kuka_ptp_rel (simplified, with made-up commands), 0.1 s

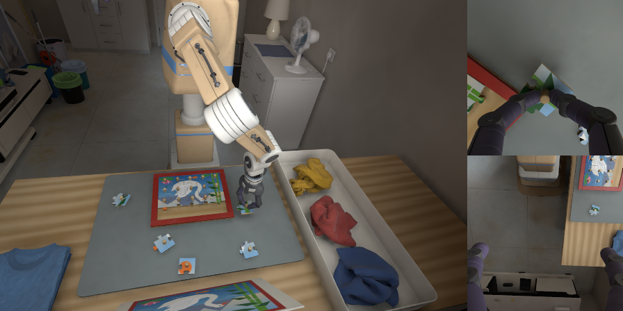R joints 164 -19 -133 72 7 83 147, 278 54 616, 0 0 -100, 0 100 0, 126, tips 0 -74 146, 0 74 147. L joints -42 76 -88 101 43 -19 27, -161 479 78, 0 0 -100, -70 72 0, 7, tips 0 12 146, 0 -12 146. Torso joints 670. Base. Camera 59 970 805, -21 -71 -68, -98 19 10

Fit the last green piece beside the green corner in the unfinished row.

L: PTP_REL {A1 1.46, A2 0.94, A3 0.98, A4 2.61, A5 -2.10, A6 -1.95, A7 -0.29}
L: GRIP(0.0)
